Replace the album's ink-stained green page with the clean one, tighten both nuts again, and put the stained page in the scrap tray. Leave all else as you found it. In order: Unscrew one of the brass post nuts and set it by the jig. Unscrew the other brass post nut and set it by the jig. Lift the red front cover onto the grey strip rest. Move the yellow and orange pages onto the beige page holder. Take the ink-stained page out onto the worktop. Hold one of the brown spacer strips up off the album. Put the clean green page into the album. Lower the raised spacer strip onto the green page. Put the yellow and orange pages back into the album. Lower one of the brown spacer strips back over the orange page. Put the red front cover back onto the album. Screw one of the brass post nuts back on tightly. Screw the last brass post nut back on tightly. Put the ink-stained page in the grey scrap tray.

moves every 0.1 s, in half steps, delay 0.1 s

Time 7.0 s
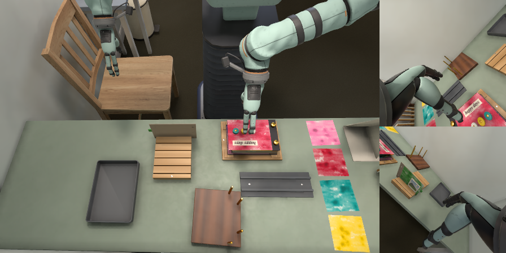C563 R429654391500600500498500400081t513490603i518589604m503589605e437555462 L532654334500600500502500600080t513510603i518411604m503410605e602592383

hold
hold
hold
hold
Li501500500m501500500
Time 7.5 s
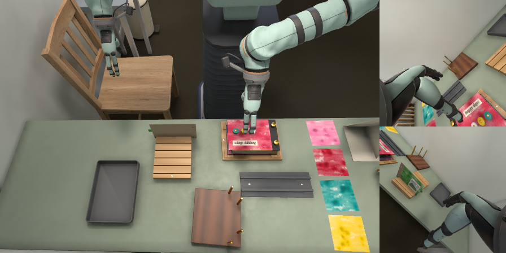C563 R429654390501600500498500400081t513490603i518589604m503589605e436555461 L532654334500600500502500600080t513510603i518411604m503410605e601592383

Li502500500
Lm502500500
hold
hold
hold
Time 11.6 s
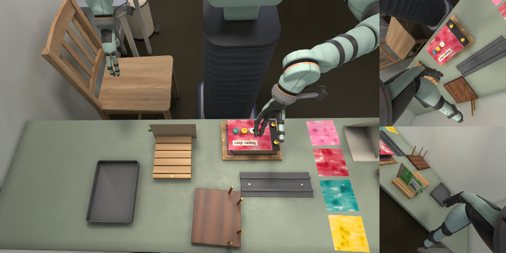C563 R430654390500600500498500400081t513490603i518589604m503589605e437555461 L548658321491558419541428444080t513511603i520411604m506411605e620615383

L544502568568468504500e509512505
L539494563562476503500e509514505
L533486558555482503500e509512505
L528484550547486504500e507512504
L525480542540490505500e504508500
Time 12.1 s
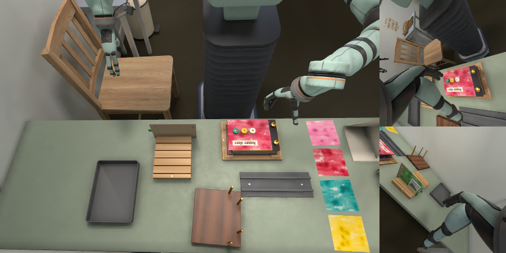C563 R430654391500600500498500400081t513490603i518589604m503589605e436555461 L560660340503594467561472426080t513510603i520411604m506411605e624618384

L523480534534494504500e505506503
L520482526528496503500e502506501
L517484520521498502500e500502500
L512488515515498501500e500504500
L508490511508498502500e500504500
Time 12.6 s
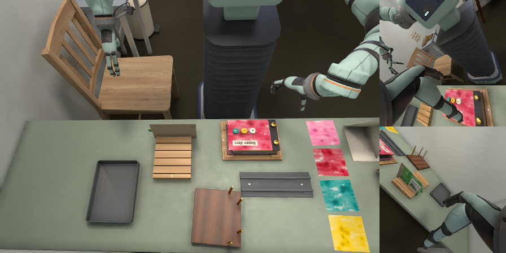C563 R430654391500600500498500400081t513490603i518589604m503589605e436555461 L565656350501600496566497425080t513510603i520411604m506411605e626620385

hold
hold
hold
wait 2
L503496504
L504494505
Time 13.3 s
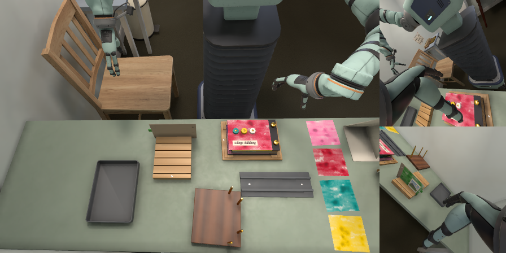C563 R430654390500600500498500400081t513490603i518589604m503589605e436555461 L566655351500600500567500425080t513510603i520411604m506411605e626620385

hold
hold
L501498503
hold
hold
Ri501500500m501500500
Ri502500500
Rm502500500
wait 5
R504496500498500499500
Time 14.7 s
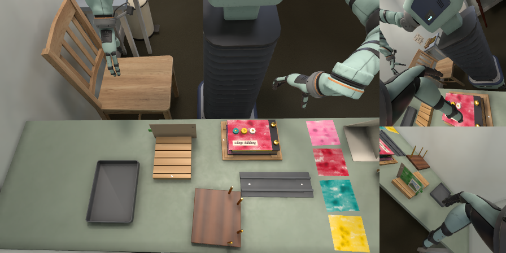C563 R430654390500600500498500400081t513490603i520589604m505589605e436555461 L566654351500600500567500425080t513510603i520411604m506411605e627620386

R506498492496502494500
R509500482493504487500
R514500473489504478500
R521500464485506472500
R527500453482508466500
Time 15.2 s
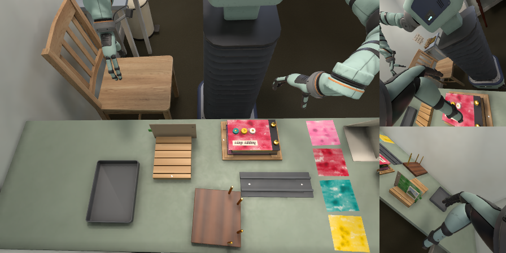C563 R432654385513599494495494400081t513490603i520589604m506589605e432559462 L566654351500600500567500425080t513510603i520411604m506411605e627620386

R534498443478508459500
R542496432477508452500e440586489
R551494423478508446500
R560488414477506441500
R573482407477506436500
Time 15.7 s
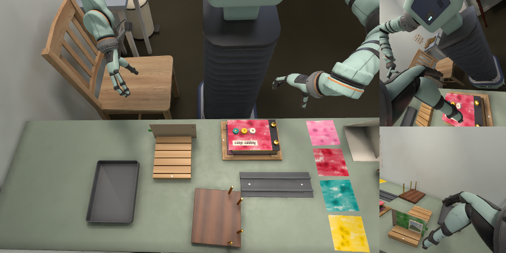C563 R445654366552581474481481404081t513490603i520589604m506589605e417580460 L566654351500600500567500425080t513510603i520411604m506411605e627620386

R584476402478506433500e469634437
R595472398486504427500e488630419
R614474397500504421500e511626400
R638484398530502416500e535606381
R656496416560496423500e554560373
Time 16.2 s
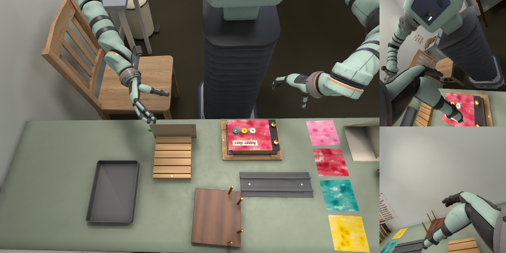C563 R473647338590528466467494406081t513490603i520589604m506589605e411614442 L566654351500600500567500425080t513510603i520411604m506411605e627621386

R659512445580492440500e561516376
R647514472590492461500e566482390
R634512493593494476500e569454401
R619508510589498489500e574436410
R601506518580504503500e572432425
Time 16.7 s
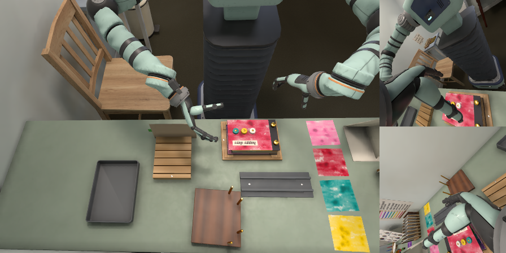C563 R513650328598505482484574435081t513490603i520589604m506589605e427617410 L566654351500600500567500425080t513510603i520411604m506411605e627620386

R581500522571508514500e575428437
R561494525562512519500e571420453
R545490526552514522500e568426465
R528488524544516525500e563434474
R517484520535516525500e556444484
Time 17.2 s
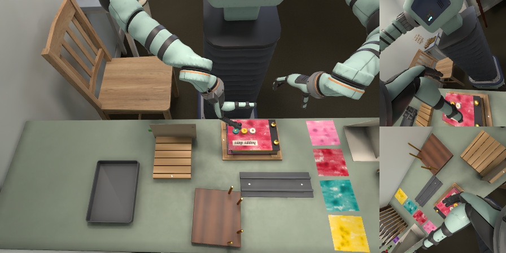C563 R531651333594529481469594490081t513490603i520589604m506589605e446596396 L567655351500600500567500425080t513510603i520411604m506411605e627620386

R508484515525516522500e548452489
R505486512518514518500
R503488508511508513500
R500492504505504507500
hold
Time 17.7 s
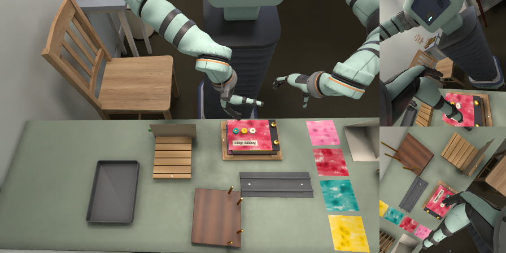C563 R533649336585547477454588512081t513490603i520589604m506589605e457584394 L567654351500600500567500425080t513510603i520411604m506411605e627620386

hold
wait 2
R500496504
R499494506
hold
hold
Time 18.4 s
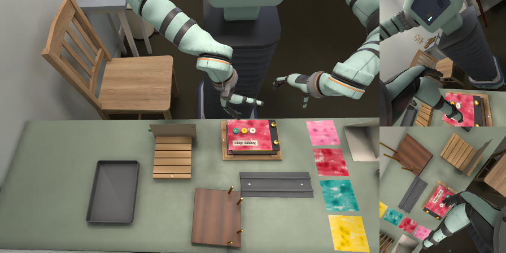C563 R532648336585548477454588513081t513490603i520589604m506589605e457583394 L567654351500600500567500425080t513510603i520411604m506411605e627620386

hold
R499502502 L499502502
R499514502e497526492 L499514502e496516495
R499530502e492546489 L501528503503500499500e500532491
R500542500e491558486 L500542500e502546488
R501550498e490562484 L501550498e504552488
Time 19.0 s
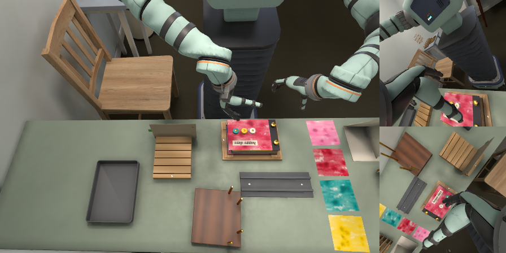C563 R532653337585548477453588513081t513490603i520589604m506589605e456588393 L567658351500600501567500425080t513510603i520411604m506411605e627624385

R502546501501500498500e491556486 L500546500e505548489
R500542504e496548487 L500542504e505548489
R500534504500500500500e499538488 L500536504e506544488
R501534503e502532488 L501536503e506544488
R501540503e502532488 L501538503e506546488
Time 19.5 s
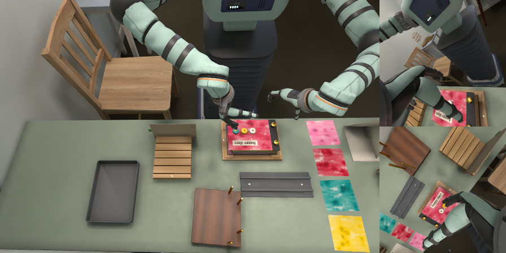C563 R532666336585548477454588513081t513490603i520589604m506589605e453601390 L566672351500600501567501425080t513510603i520411604m506411605e630638382

R499536502e502530488 L501536503e505544487
R499532502e501528489 L501534503e505542487
R501530503e503526490 L501530503e505540487
R500530504e504526488 L498530504e506540485
R500530504e503526490 L498530504e508540484
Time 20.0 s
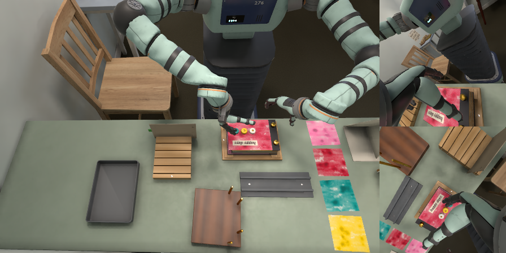C563 R532677336585548477454588513081t513490603i520589604m506589605e453608387 L567683351500600501567500425080t513510603i520411604m506411605e633650379

R500524504e502526492 L501526503e509540482
R501510503e500518496 L501512503e507526486
R501498503497500501500 L500498504499500502500
hold
hold
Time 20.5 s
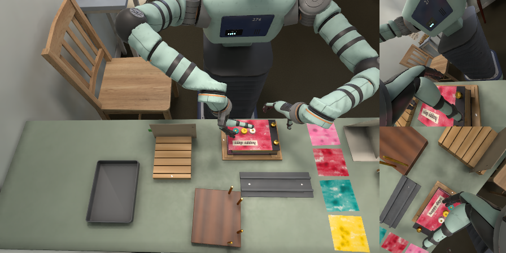C563 R532682336585548477454588513081t513490603i520589604m506589605e453612387 L567688351500600500567500425080t513510603i520411604m506411605e636657376

hold
hold
R505508498502500501500t500503501i500496501m500496500 L500508500t500497501i500507501m500504500
R513514500503498504500t500505501i500495501m500498500 L500514500498502499500t500493501i500510501m500508500
R518518500502498505500t500518504i500489503m500491501 L502516501t500489501i500514501m500512500
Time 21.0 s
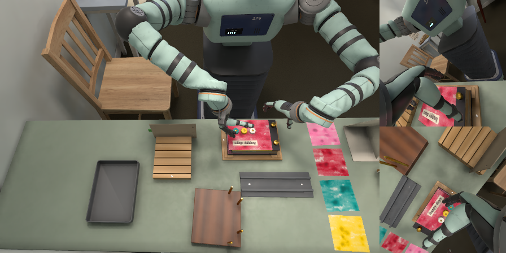C563 R533683336584548477453588513081t513490603i520588605m506589605e454612386 L566689351500600500567501425080t513510603i520413605m506411605e636657376

R520520497502498505500t500503500i500495500m500496500e534504482 L502518501t500488500i500512500m500512500
R520522497502498505500t500505500i500492500m500492500 L499520502t500489500i500511500m500512500
R520520497501498507500t500505499i500493499m500489500 L499522502501500498500t500489500i500511500m500512500
R517520498501498507500t500507499i500491499m500489500 L500522500t500487500i500511500m500512500
R517520498502498505500t500506499i500490500m500488500 L500518500500500500500t500488500i500507500m500512500
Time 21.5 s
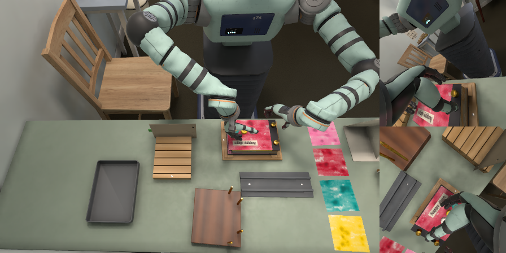C563 R538689335582553480448585513063t513501606i520576606m505578606e462613382 L567695351500600500566500425051t513494605i520432606m505429605e635661377

R514520498t500507499i500491500m500490500 L501516503t500490500i500506500m500505500
R509520500501500503500t500509500i500495500m500495500 L501514503t500497500m500505500
R505518503t500502500 Lt500497500
R501514503t501514498i500491499m500491498 Lt500498499i500503499m500503499
Rt500502500i500499500m500498500 Lt501490498i500505499m500505499
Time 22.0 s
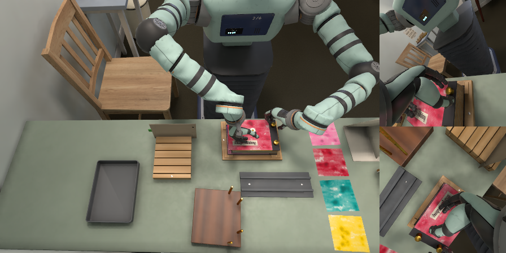C563 R541695334580557481445582514041t513512605i520565605m505566606e467616379 L567699350500600500566500425029t513482605i520441606m505440605e635663377

R499500502t500509499i500496500m500495499 Lt500499500i501500500m500501500
Rt499498500i500503500m500503500 Lm500499501
hold
Li500499500
hold
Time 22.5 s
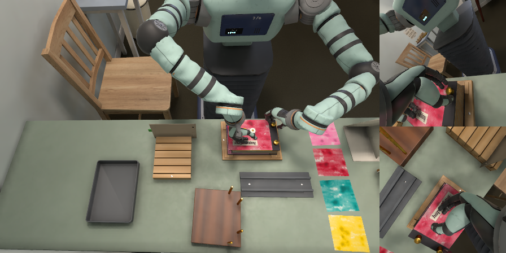C563 R541696334580556481445583514033t513517604i520562605m505562605e467617379 L567699350500600500566500425025t513479604i521442605m505442605e635663377

L498498504
L496498503
hold
hold
hold
R498502504 L501502503
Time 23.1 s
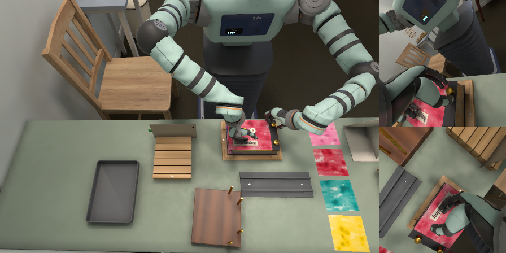C563 R541696334580556481445583514035t512516604i520563605m506564605e467617379 L566699350500600500566500425025t513480604i520442605m505442606e635664377

R498506504 L502508505
R501506503497500501500e511502497 L502510505
R501506503m500501501e510498498 L502506505
L501502503
Rm500504501
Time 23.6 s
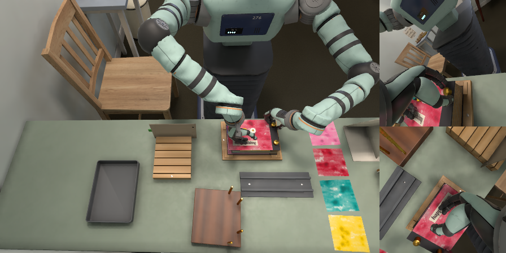C563 R541697334580557481445582513034t512516604i520563605m505560604e468616379 L567701351500600500566500425025t513480604i520442605m505442606e635665378

Rm500505501
Rm500507501 Lt500497500i500503500m500504500
Rm500508502 Lt500495500i500505500m500506500
Lt500495500
Rm500509502 Lt500496500i500505500m500506500
Lt500496500i500505500m500506499
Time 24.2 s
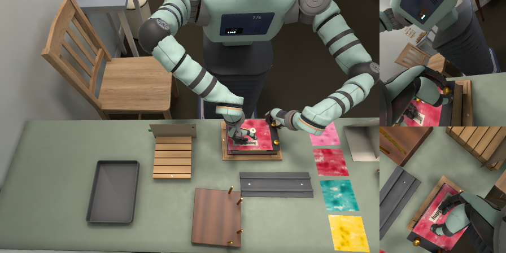C563 R541697334580557481445582513034t512515604i520563605m505560605e469616379 L567702351500600500566500425017t513476604i520446605m505446606e635665378

Rm500510501 Lt500496500i500505500m500501499
Lt500501500i500505500
Rm500510501 Lt500497499i499502499m500504498
Rm500511501 Lt501490497i498504498m499508498
L500498500499498502500t501488497
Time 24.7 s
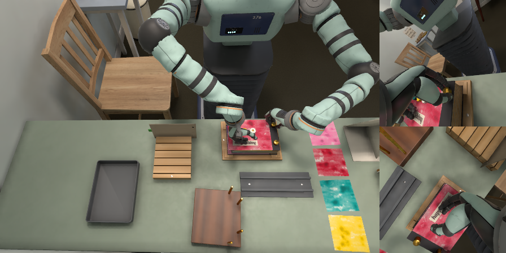C563 R541697334580557481445582513034t512515604i520563605m505561605e469616378 L567702351500600500566500425012t513474605i521450606m506448605e635665378

L500498500499490502500t501487496i499506498m499508497
Rm500511501 L499498502500454500500
Rm500512501 L499498502501414498500m500508496
L499498502500398500500
L499498502499392502500t503487496m500509496
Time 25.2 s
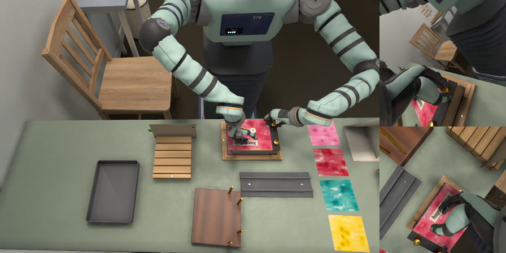C563 R541697334580557481445582513035t512515604i520563605m505562605e469616378 L567702351501600500592499461010t511472604i521451605m505449606e642667382

L500496500499392502500t505485495i498506498m500510496
L498496499499392502500t506484494i498507497m500511495e537488528
Rm500512501 L497496501499392502500t507483494i498508497
L497496501499392502500
L497496501500392500500
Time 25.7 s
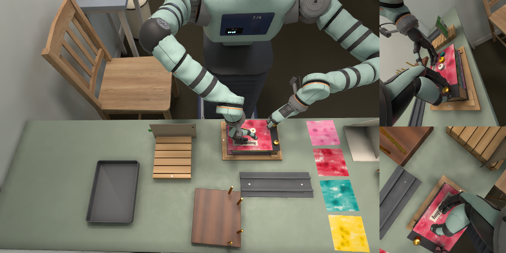C563 R541697334580557481445582513035t512515604i520563605m505562605e469616378 L567702351501600500581499558009t512472604i521451605m506449606e654664391

Rm500513502 L497496501500390500500
L497496501498392499500
L497494501498392499500
L497494501499392497500
L498494499499400497500t501487496i498507498m499508497
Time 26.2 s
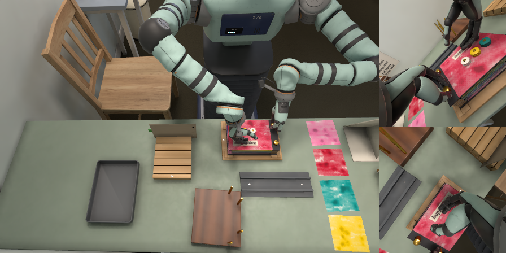C563 R541697334580557481444582513035t512515604i520563605m505563606e469616378 L567702351499600501491499600009t514472604i521451605m506449605e642660380

Rm500512501 L498494499499438497500t500495499i499502499m500502499
L498494499499476497500t499500500i500499500m500499500
L500494500t500501500i500498500m500498500
Lt501501500i500498500m500498500
Lt501501500i500498500m500498500
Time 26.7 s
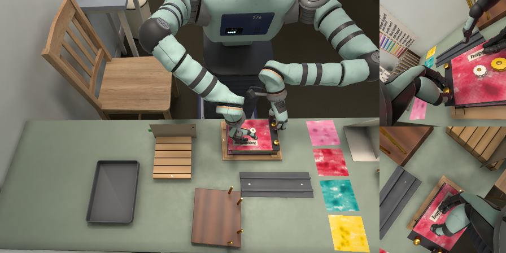C563 R541697334580557481444582513035t512515604i520563605m505563606e469616378 L566702351499600499454500589014t513475605i521449605m506448606e630649373

Lt501505500i500494500m500494500
Rm500512500 Lt500506499i500493500
hold
Lt499502500i499497500
L499498502500520500500
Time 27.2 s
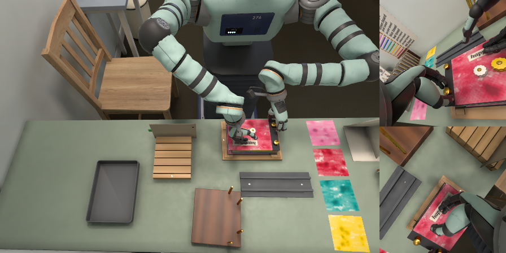C563 R541697334580557481445582513035t512515604i520563605m505563605e469616378 L566701351500600500454500589026t514480604i521442605m506442606e630649373

L499498502502564501500
L501498503502596501500
L504498502498608499500
Rm501513501 L502498501497610501500
L500498500499610502500e560528554
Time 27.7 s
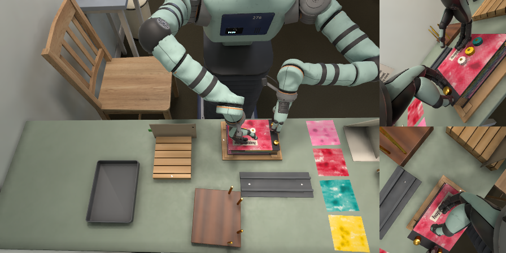C563 R541697334580557481445582513035t512515604i520563605m505563605e469616379 L567702351501600501525499597026t513480605i520441605m506442606e644662382

L499498502499610502500
L498498499499610502500
L498496499501608503500
L498496499501608503500
Rm500513502 L498496499501608503500t499494500i500505500m500506500e461518471
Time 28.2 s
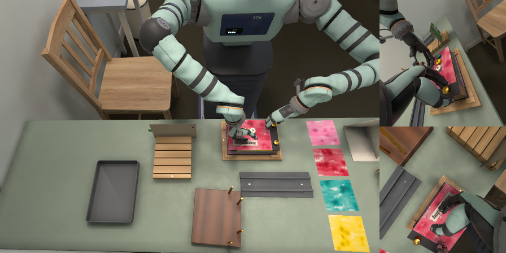C563 R541697334580557481444582513036t512515604i520563605m506563605e469616378 L567702351502600500596499528026t513480605i520441605m506442606e653665390

L497496501501610503500
L497496501502610501500t500494500i500505500m500506500
Rm500512501 L496496500502610501500t500495500i500505500m500501500
L496496503500568500500t500495500i500505500m500501499
L498496504501480498500t500495500i500505500
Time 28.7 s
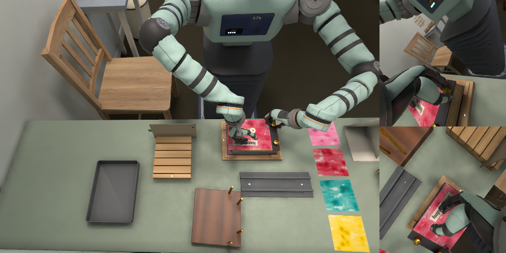C563 R541697334580557481445582513036t512515604i520563605m505564606e469616378 L567702351499600500576501435014t513474605i520447606m506447606e639667380

L499496502501416498500t500497499i500501499m500503499
L502498501500394500500t501492497i499502499m500505499
Rm500512501 L499498502500390500500t502488496i499504498m499507498
L497496501500390500500i499506498e547488535
L497496501499392502500
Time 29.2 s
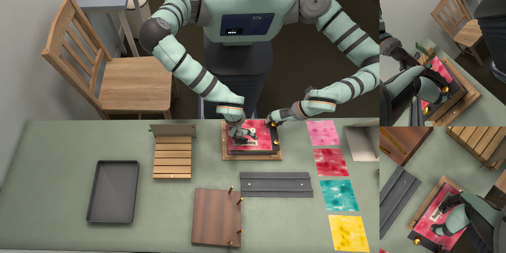C563 R541697334580557481444582513036t512515604i520563605m505564606e469616379 L567702351502600500600498509011t512472604i520448605m505448605e650666387

L497496501499392502500e512492511
L497496501499392502500
Rm500511500 L497496501499392502500
L497496501497392501500
L497496501498392499500
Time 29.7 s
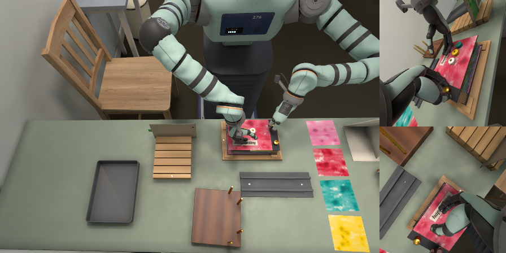C563 R541697334580557481444582513035t512515604i520563605m505563605e469616378 L567702351500600501543499590010t513472604i520449605m505449605e651663388

L498496499500392500500
L498496499501390498500
L498496499499412497500t501494498i499503499m500502499
L498494499499454497500t500499500i500501500m500499500
L500496500501506498500t501500500i500498500
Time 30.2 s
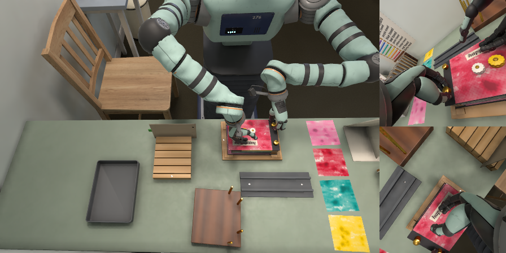C563 R541697334580557481445582513035t512515604i520563605m505563605e469616378 L566702351499600499456500590011t512473605i520449605m505450605e632652374

Rm501512501 L499496502501562498500t501501500i500497500m500498500
Rm501512502 L501498503501596498500t501501500i500497500m500498500
L504498502501606498500t500502500i500497500m500498500
Rm500512502 L502498501500610500500t500506500i500495501m500494500
Rm500512501 L499498502499610502500i500496500
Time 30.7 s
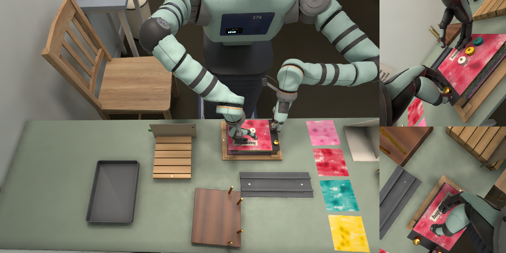C563 R541697334580557481444582513036t512515604i520563605m506564606e469616379 L567702351501600501524499597017t513475605i520445605m505446605e644663382

L499498502499610502500i500497500m501496500
L500498500501610503500e522512523
L498498499501610503500
L498498499501610503500
L498496499502608501500t500493500i500505500m500505500
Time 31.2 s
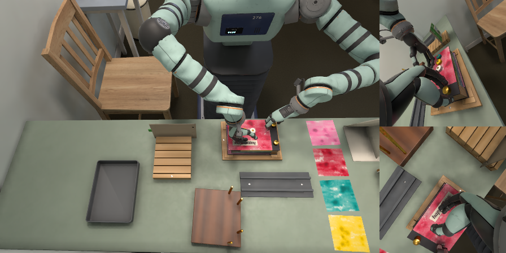C563 R541697334580557481444582513036t512515604i520563605m505564606e469616378 L567702351501600499596499528026t513480605i520442605m506441605e653666391

Rm500511501 L497494501502608501500
L496496503502610501500t500493500i500505500m500506500
L496496503502610501500t500494500i500505500m500506500
L496496500502568501500t500495500i500505500m500501500
L497496501503482499500t500499499i500505500
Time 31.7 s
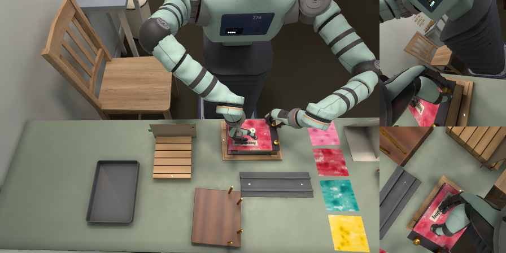C563 R541697334580557481444582513036t512515604i520563605m505563606e469616379 L567702351499600499576500435013t513473605i520448605m506447606e640666380

L498496504501418498500t499496498i499502499m500503498
L499496502500396500500t500491497i499502499m500506498e560512545
L499496502499392502500t501486496i499504498m499508497
Rm500511500 L499496502499390502500t502486496i499505498
L497496501501392503500
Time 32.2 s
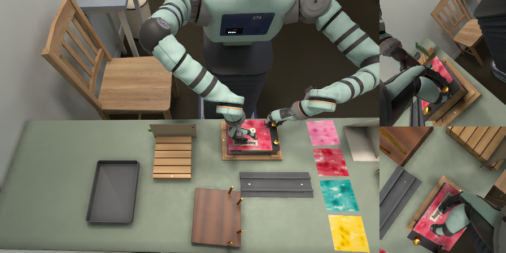C563 R541697334580557481444582513036t512515604i520563605m505563606e469616379 L567702351501600499600499509010t513472604i521449605m505448605e650667388

L497496501501392503500i498506498e512490508
L497496501499392502500t501488496
L497496501499392502500
L497496501500392500500
L497496501500390500500
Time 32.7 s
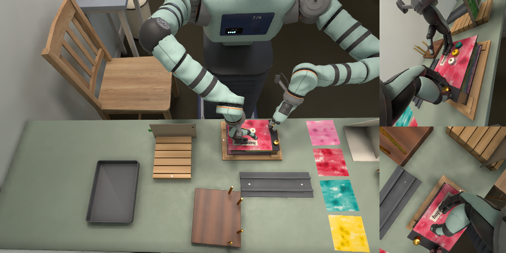C563 R541697334580557481444582513035t512515604i520563605m505563605e469616378 L567702351500600501544500590009t513471604i520449605m505449605e652663388

L498496499499390497500
Rm500512501 L498496499499392497500
Rm500512502 L498494499499412497500t500493498i499504499m500502499
L498494499499454497500t500499500i500501500m500500501
Lt500501500i500499500m500499500
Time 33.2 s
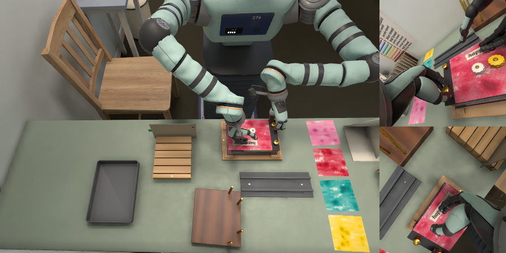C563 R541697334580557481445582513035t512515604i520563605m505563605e469616378 L566702351499600499456500590010t513472605i520449605m505449605e632652374

L502496501501498498500t501501500i500498500m500498500
Rm501512501 Lt501501500i500497500m500498500
L500498500t501501500i500497500m500497500
Lt500506499i500494500m500494500
Lt500507499
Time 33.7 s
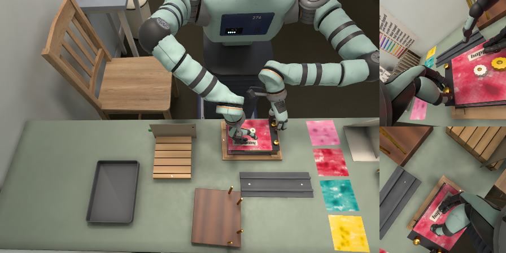C563 R541697334580557481445582513036t512515604i520563605m506564606e469616378 L566702351500600499454500589017t513475605i520446605m505446605e630650373

Lt500505499i500497500m501497500
Rm500511501 Lt500502500m501499500
L499498502502524501500
L499498502502568501500
L501498503500598500500t500499500
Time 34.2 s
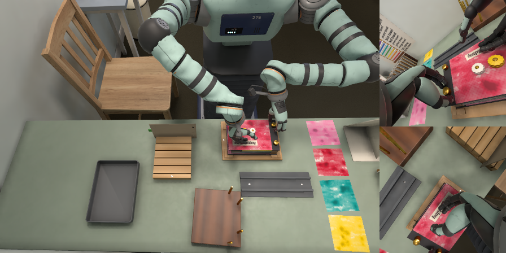C563 R541697334580557481445582513035t512515604i520563605m505563606e469616378 L566702351499600501467499595026t513481604i520442605m505442605e632652374

L504498502498608499500
L502498501497610501500
L500496500499610502500
L498496499499610502500
L498496499499610502500e520510522
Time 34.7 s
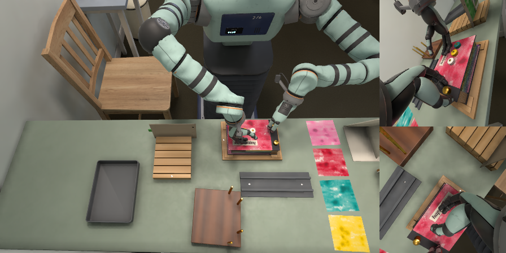C563 R541697334580557481444582513035t512515604i520563605m505563606e469616379 L567702351502600501564498577026t513480604i520442605m506442605e651665388

L499496497501610503500
L499498497501610503500
L497498501501608503500t500496500i500505500m500505500
L497496501502608501500
L497494501502610501500t500496500i500506500m500505500
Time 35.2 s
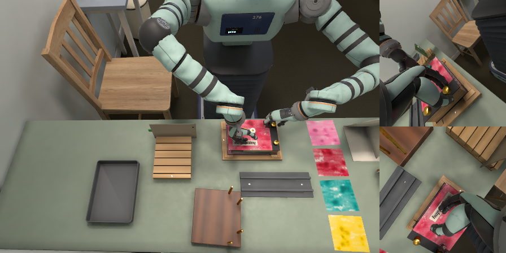C563 R541697334580557481444582513035t512515604i520563605m505563606e469616379 L567702351501600499599499485022t513478604i520444606m506444605e649667388

Rm500512500 L496496503502610501500t500496500i500506500m500505500
L497496501500560500500i500506500m500501500
L497496501501472498500t500496500i500506499
L501496503501412498500t500496500i500501499e553516536
L502496501500394500500t500497499i499503499m500503499
